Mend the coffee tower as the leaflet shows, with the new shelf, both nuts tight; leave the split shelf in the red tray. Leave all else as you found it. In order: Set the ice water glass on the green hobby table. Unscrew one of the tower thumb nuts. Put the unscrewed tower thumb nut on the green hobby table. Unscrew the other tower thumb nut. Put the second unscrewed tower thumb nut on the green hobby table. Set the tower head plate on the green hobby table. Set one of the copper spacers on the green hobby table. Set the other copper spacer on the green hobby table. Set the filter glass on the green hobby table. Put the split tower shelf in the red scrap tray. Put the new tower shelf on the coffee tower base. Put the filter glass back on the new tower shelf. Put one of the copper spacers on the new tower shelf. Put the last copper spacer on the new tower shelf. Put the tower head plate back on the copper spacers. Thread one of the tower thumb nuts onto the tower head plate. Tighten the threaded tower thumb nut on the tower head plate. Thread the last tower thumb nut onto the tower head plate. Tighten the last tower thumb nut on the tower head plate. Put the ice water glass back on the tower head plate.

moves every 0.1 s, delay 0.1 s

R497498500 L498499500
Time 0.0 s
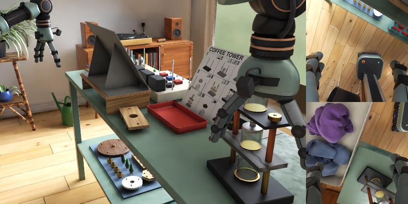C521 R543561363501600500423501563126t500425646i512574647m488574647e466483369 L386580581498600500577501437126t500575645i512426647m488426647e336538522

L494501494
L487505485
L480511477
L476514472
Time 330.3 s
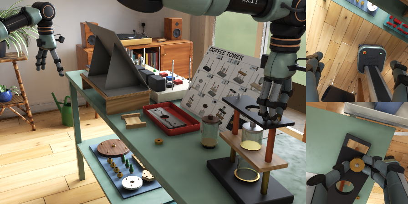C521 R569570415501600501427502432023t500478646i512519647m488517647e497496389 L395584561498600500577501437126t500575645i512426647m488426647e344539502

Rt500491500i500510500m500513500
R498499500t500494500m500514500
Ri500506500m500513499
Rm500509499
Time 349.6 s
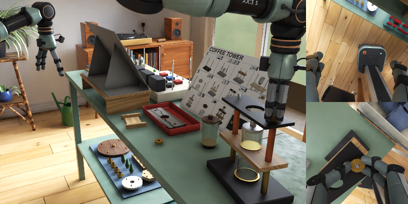C521 R570570415499600501459501409017t500482643i512516644m488516645e497497390 L395584561498600500577502436126t500575645i512426647m488426647e344539502

Rt500487501i500513502m500514501
Ri500513502m500513501
Rt500490502i500511502m500512502
Rt500495501i500507501m500507501
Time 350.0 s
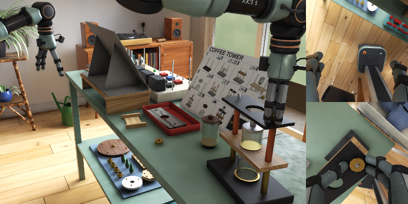C521 R569570415499600501459501409038t500471644i512526646m488527646e497497390 L395584561498600500577501436126t500575645i512426647m488426647e344539502

Rt500497501
hold
hold
R499495499
R499491500
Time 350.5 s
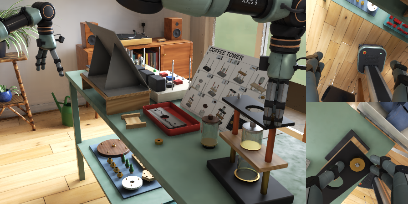C521 R569570415499600501459501409050t500466645i512533647m488533647e497497390 L395584561498600500577501437126t500575645i512426647m488426647e344539502

R499486499
R499484499m500499500
R499488499
hold
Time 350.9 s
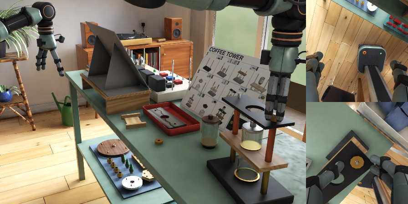C521 R570566415499600501459501409051t500466646i512533647m488534647e497494388 L395584561498600500577501437126t500575645i512426647m488426647e344539502

R498498500
hold
R498498500500499499500
R495496504500492499500
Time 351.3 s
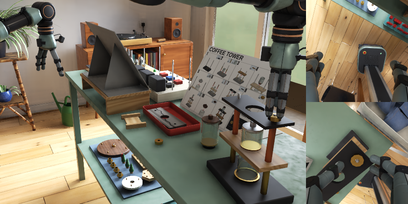C521 R570565415499600501459501409050t500466646i512533647m488533647e497493388 L395584561498600500577502437126t500575645i512426647m488426647e344539502

R492493509501485500500
R487491517501482500500
R483491523500482500500
R476494530500481500500
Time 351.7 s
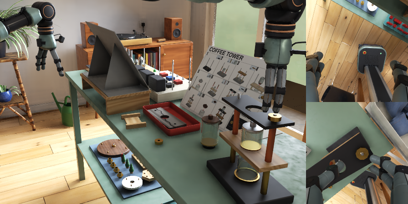C521 R566562420500600502479502402050t500466646i512533647m488533647e497491385 L395584561498600500577502437126t500575645i512426647m488426647e344539502

R471497534500481500500
R467499536500481500500
R466499535500482500500
R466499535500482501500
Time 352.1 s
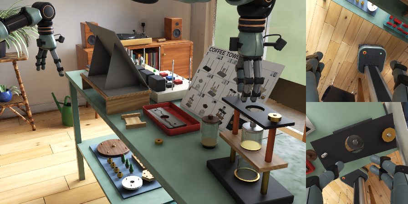C521 R555562433500600501506501400050t500466646i512533647m488533647e495492384 L395584561498600500577502437126t500575645i512426647m488426647e344539502

R468500536501482501500
R471507536501481500500
R473516533500481500500
R473523530500481500500
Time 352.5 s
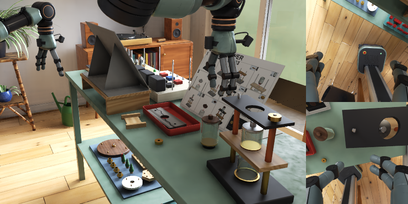C521 R542564448499600501533501405050t500466646i512533647m488533647e492502387 L395584561498600500577502436126t500575645i512426647m488426647e344539502

R474526528500482500500
R475528528500482500500
R476528529500482500500
R475529530500481500500
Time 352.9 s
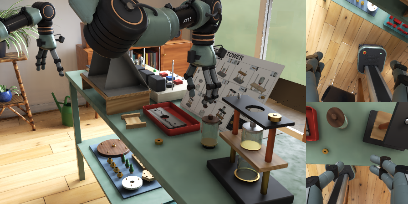C521 R532576460498600501557501418050t500466646i512533647m488533647e483518398 L395584561498600500577502436126t500575645i512426647m488426647e344539502

R474530529500481500500
R472531529500481500500
R472530527500482499500
R472529526501482499500
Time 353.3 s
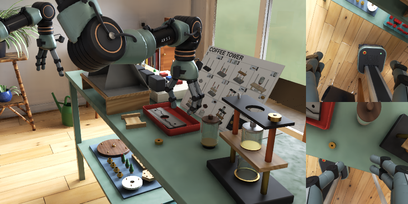C521 R522589472498600500577502436050t500466646i512533647m488533647e471529412 L395584561498600500577502436126t500575645i512426647m488426647e344539502

R474527524501482500500
R477527522500482500500
R481528520500482500500i500499500
R483529519500482500500
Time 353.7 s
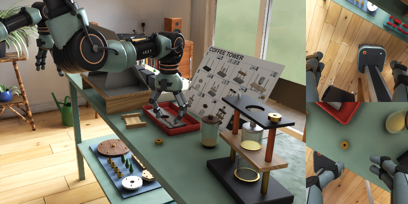C521 R512601482498600500591502459050t500466646i512533647m488533647e460535423 L395584561498600500577501437126t500575645i512426647m488426647e344539502

R485528518500482500500
R487527515501482499500
R491526511501481499500
R495523504500481500500
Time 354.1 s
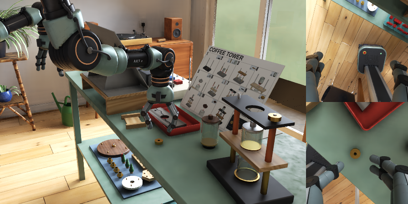C521 R506614489498600499599501485050t500466646i512532647m488533647e454536432 L395584561498600500577501436126t500575645i512426647m488426647e344539502

R499521501500482500500
R500518499500482500500
R499514498501483500500
R498510499501489500500
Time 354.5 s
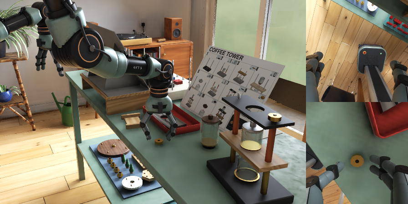C521 R506623490498600498599502512050t500466646i512532647m488533647e455536436 L395584561498600500577501437126t500575645i512426647m488426647e344539502

R498506499500496499500
R499503499
R500502499
R500501500
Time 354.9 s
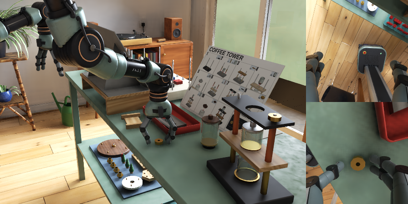C521 R506625490499600499598501519050t500466646i512532647m488533647e455535437 L395584561498600500577501437126t500575645i512426647m488426647e344539502

hold
hold
R499499499
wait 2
R500500499
hold
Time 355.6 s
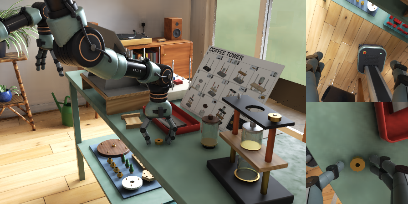C521 R506626490499600499598501519050t500466646i512532647m488533647e455535438 L395584561498600500577501437126t500575645i512426647m488426647e344539502

R500499499
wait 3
Rt500502500i500499500m500498500
R499500500t500508498i500494499m500494499
Rt500505500i500495500m500495500
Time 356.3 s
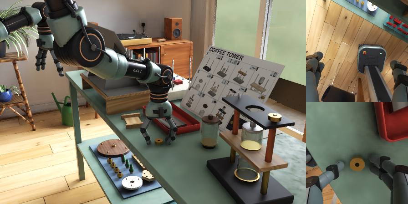C521 R506626490499600499598501519049t500466646i512532647m488533647e455535438 L395584561498600500577501437126t500575645i512426647m488426647e344539502

Rt500504500i500495500m500495500
Rt500503501i500496501m500496501
Rt500504500i500496500m500495500
Rt500504500i500495500m500495500
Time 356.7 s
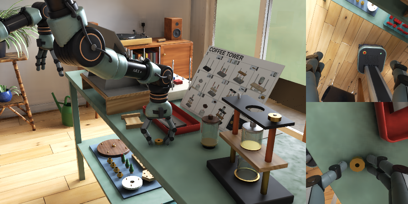C521 R506626490499600499598501519038t500472645i512527647m488527647e455535438 L395584561498600500577501437126t500575645i512426647m488426647e344539502

Rt500505500i500495500m500494500
Rt500505500i500495500m500495500
Rt500504500i500495500m500495500
Rt500505500i500495500m500494500
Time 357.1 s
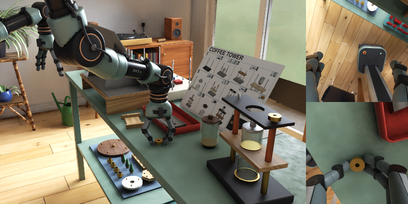C521 R506626490499600499598501519026t500478645i512521647m488521647e455535438 L395584561498600500577501437126t500575645i512426647m488426647e344539502

Rt500499500i500499500m500494500
Rt500507498i500494498m500494498
Rt500516493i500488495m500489495
Rt500520492i500486495m500488495
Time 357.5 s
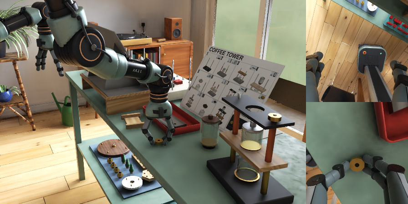C521 R506626490499600499598501519023t500478646i512519647m488517647e455535438 L395584561498600500577501437126t500575645i512426647m488426647e344539502

Rt500515494i500489496m500491496
hold
hold
R499496500500493500500
